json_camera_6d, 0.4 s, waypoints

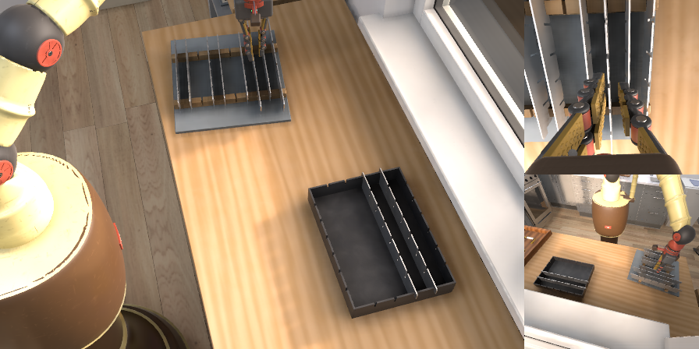R -18 -329 1674, 3 59 81, 99 -12 5, 16. Base. Camera 1284, -3 -58 -81
{"arm": {"position": [-0.018, -0.329, 1.674], "rotation": [-0.125, -0.798, 0.589, 0.992, -0.117, 0.051], "gripper": 0.016}, "base": [0.000, 0.000, 0.000]}

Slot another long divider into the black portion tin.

{"arm": {"position": [-0.025, -0.333, 1.692], "rotation": [-0.116, -0.805, 0.582, 0.993, -0.113, 0.042], "gripper": 0.016}, "base": [0.000, 0.000, 0.000]}
